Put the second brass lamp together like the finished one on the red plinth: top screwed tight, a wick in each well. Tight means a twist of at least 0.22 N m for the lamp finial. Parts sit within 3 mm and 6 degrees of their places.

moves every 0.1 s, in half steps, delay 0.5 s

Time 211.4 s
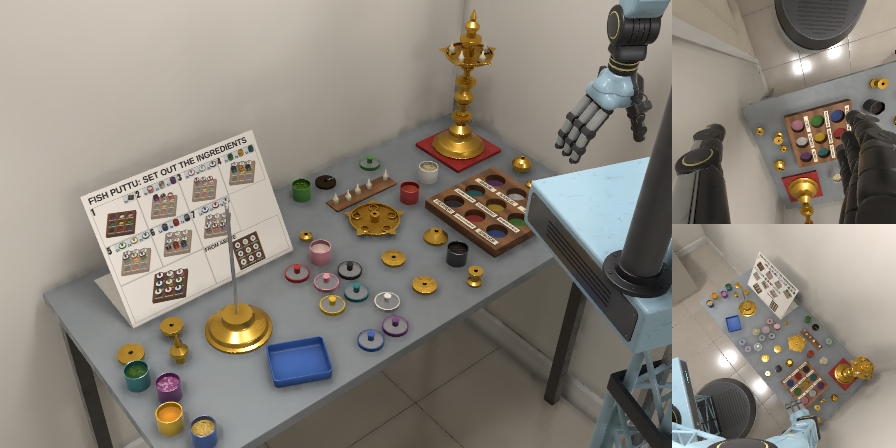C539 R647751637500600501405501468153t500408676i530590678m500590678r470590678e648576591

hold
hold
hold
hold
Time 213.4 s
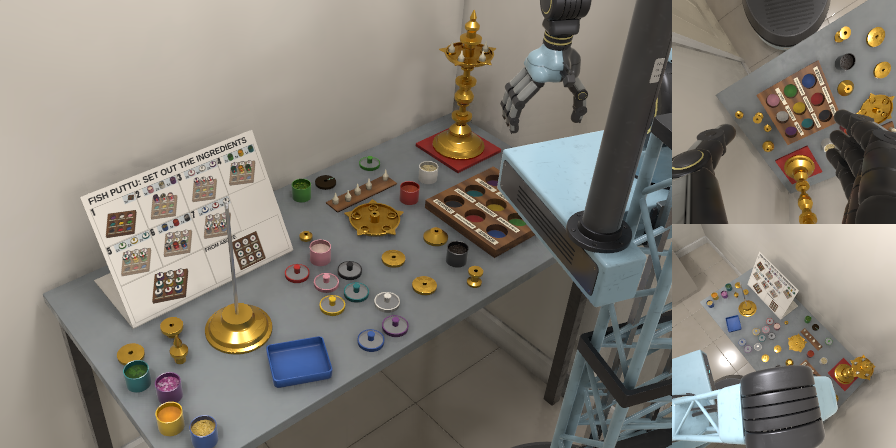C539 R611743646500600500400500494125t500424676i530571678m500571678r470571678e618568601

R397472470500526500500t500509500i500489500m500489500r500489500
R399474471500524500500t500510500i500495500m500495500r500495500
R405476471500522500500t500511500i500495500m500495500r500495500
R416478477500520500500t500511500i500496500m500496500r500496500
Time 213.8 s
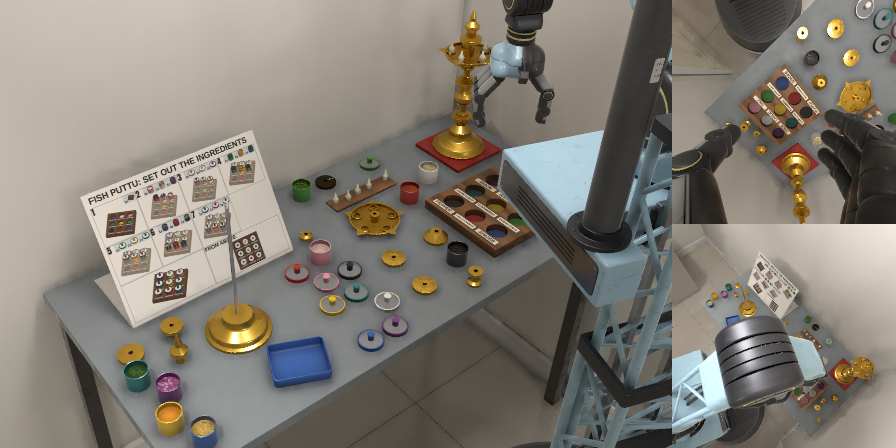C539 R590738640500600500401500514103t500431676i530558678m500558678r470558678e601565592

R438482482500514502500t500510500i500496500m500496500r500496500
R457488488500510502500t500502500i500498500m500498500r500498500
R479494493t500511499i500492499m500492499r500492499
Rt500502500i500499500m500499500r500499500
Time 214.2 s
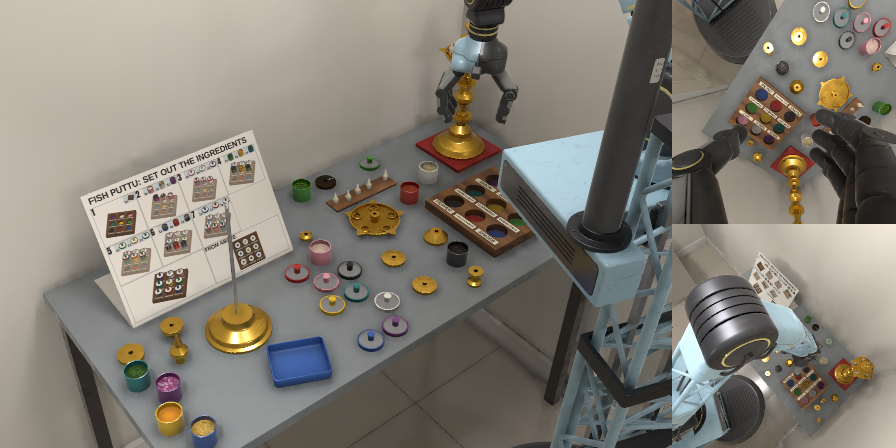C539 R567732634501600500406500533082t500443676i530548678m500548678r470548678e588562583

Rt500503500i500499500m500499500r500499500
Ri500503500m500503500r500503500
Ri500502500m500502500r500502500
hold
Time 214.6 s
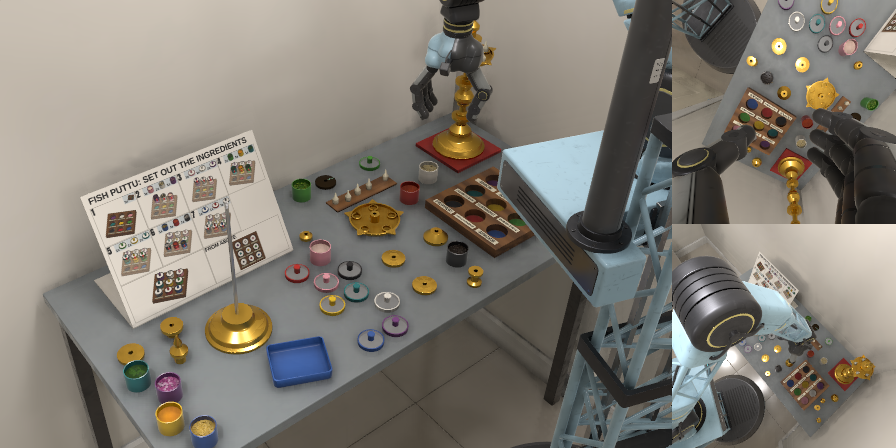C539 R559730632500600500408500539071t500450676i530544678m500544678r470544678e582562578

R500502500
R500506500e496508497
R500516500e496516497
R500524500e498526498
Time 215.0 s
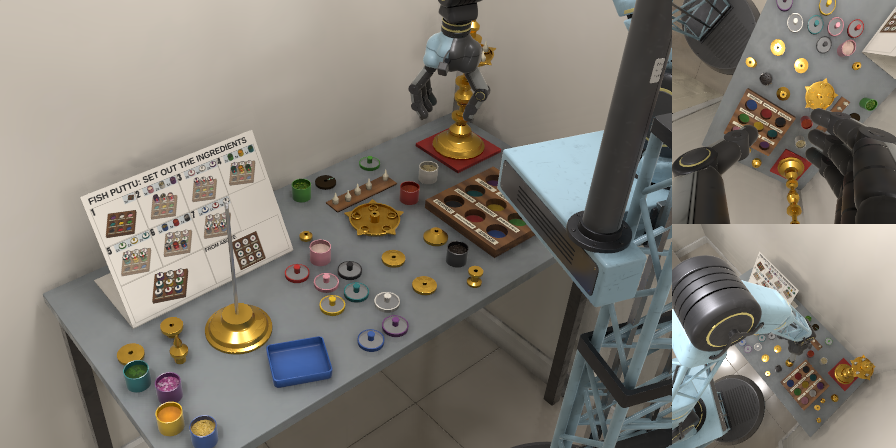C539 R559730632500600500408500539069t500453676i530544678m500544678r470544678e583562578

R502532500e500532500
R502538500e500540500
R500546500e498546502
R500554500e497550506
R500552500e497550506
